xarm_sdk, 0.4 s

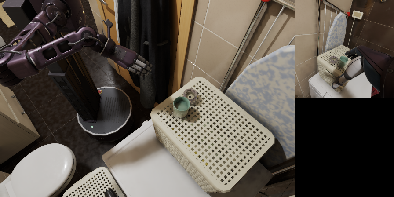R 449 -350 457, 41 27 -87, 81 -54 22, 81, tips 13 -10 103, 18 89 104, 3 90 105, -11 90 102, -24 88 86. Camera 536 -828 1011, -7 51 -86, 100 7 -4
arm.set_servo_cartesian([448.6, -350.4, 457.1, 165.9, -26.3, 62.6])
arm.set_gripper_position(850)
arm.move_thumb(12.5, -10.4, 103.3)
arm.move_index(17.7, 89.0, 104.3)
arm.move_middle(3.3, 89.6, 105.3)
arm.move_ring(-10.5, 89.9, 102.2)
arm.move_little(-23.7, 87.9, 85.7)

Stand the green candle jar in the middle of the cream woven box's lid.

arm.set_servo_cartesian([472.1, -388.1, 430.1, 163.7, -39.1, 50.3])
arm.move_thumb(12.5, -10.3, 103.3)
arm.move_index(17.8, 89.0, 104.3)
arm.move_ring(-10.6, 89.9, 102.2)
